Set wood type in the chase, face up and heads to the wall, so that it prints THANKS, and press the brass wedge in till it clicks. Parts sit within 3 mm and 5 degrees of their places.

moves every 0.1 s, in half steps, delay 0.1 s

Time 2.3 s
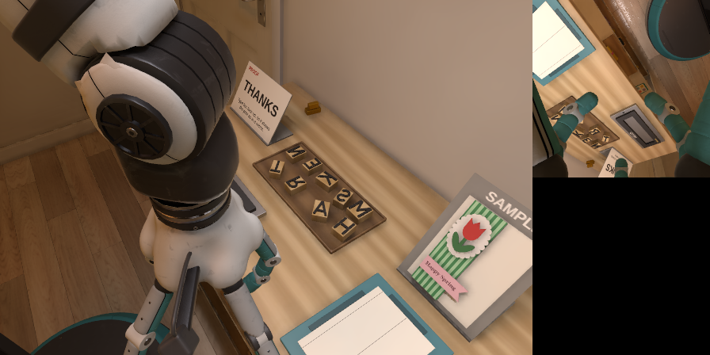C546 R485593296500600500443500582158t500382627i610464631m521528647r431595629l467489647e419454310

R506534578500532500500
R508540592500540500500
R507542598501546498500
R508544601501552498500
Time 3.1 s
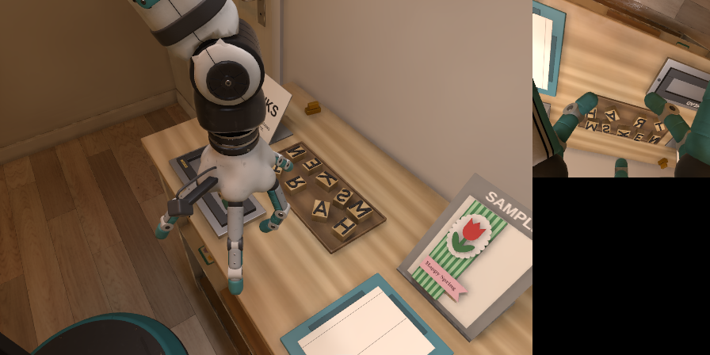C546 R489610334499600499506501600158t500382627i610464631m520528647r431595629l467489647e432462326

R507544598501562498500
R506544600503560499500
R508542601503560499500
R508540601501558498500
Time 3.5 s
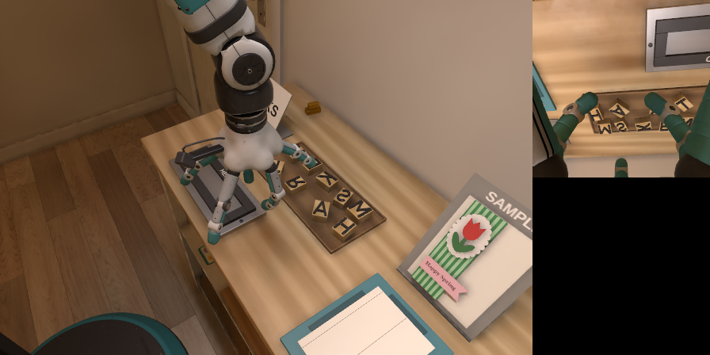C546 R491619356500600499549501587158t500382627i610464631m520528647r431595629l467489647e438470338

R508536601501556498500
R508536601503554499500
R511536600503552499500
R509536599502546501500
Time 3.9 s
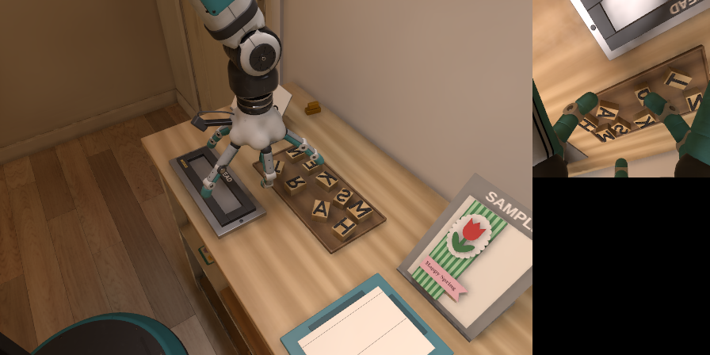C546 R494628378500600499580500560158t500382627i610464631m520528647r431595629l467489647e442480351

R509536595502540501500
R507536583501530498500
R508534568501520498500
R506528545
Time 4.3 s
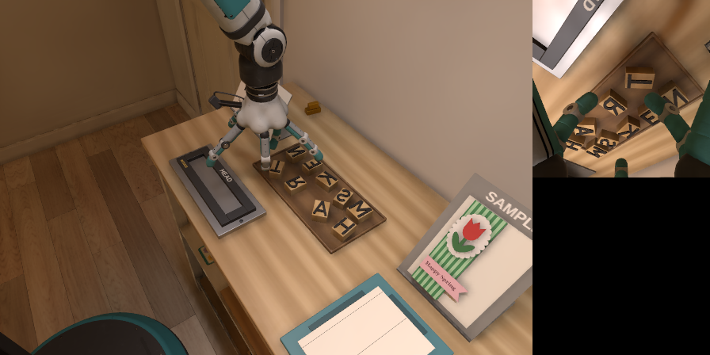C546 R496636398500600499593501536158t500382627i610464631m520528647r431595629l467489647e443492363

R502522523503502499500
R500510509
R499502502
hold
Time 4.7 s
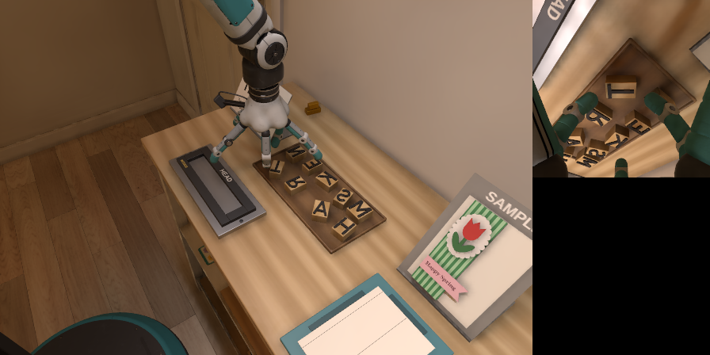C546 R497640403500600500594500534158t500382627i610464631m520528647r431595629l467489647e444498367

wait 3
R500496496
hold
R500498496
hold
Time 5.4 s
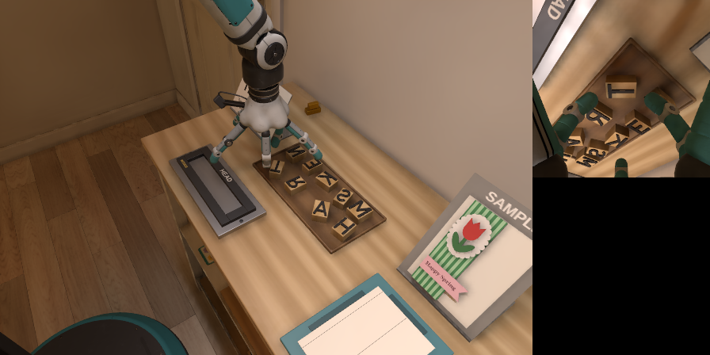C546 R496640403500600500594500534158t500382627i610464631m520528647r431595629l467489647e444498366

hold
hold
R506504496
R513512495
R517520492
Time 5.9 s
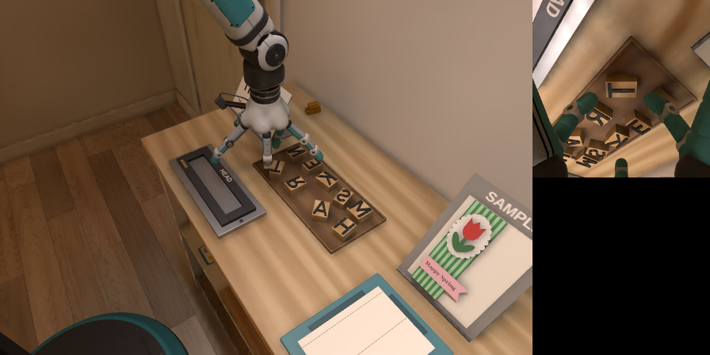C546 R497641402500600500594500534158t500382627i610464631m520528647r431595629l467489647e444498366

R516524494500498500500
R509524495
R504518497
R499514497
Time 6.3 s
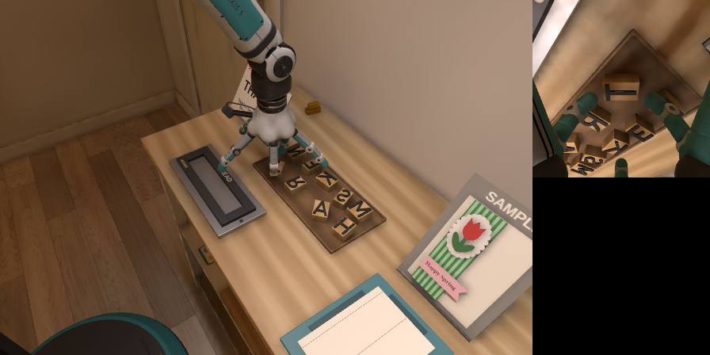C546 R500646402500600500594500535158t500382627i610464631m520528647r431595629l467489647e446504366

R499512497
R499510497
R499506497
R499502497
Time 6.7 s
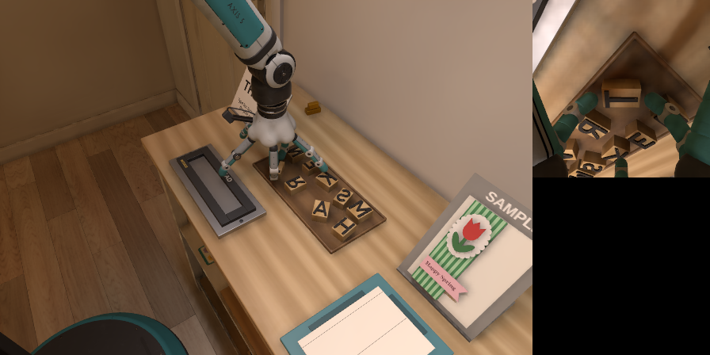C546 R500649402500600500594500535158t500382627i610464631m520528647r431595629l467489647e447506367

hold
hold
Rm497496501l504502501
hold
Rl504502501
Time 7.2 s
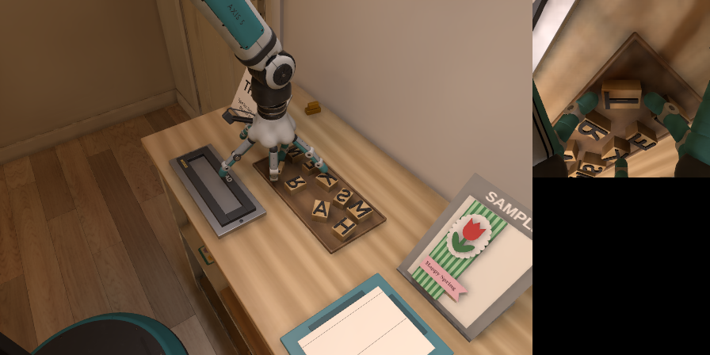C546 R500649402500600500594500535158t500382627i610464631m520527648r431595629l468490648e447507367

Rm497496501l504501501
Rm497496501l504501501
Rl504501501
Rm497496501l504502501
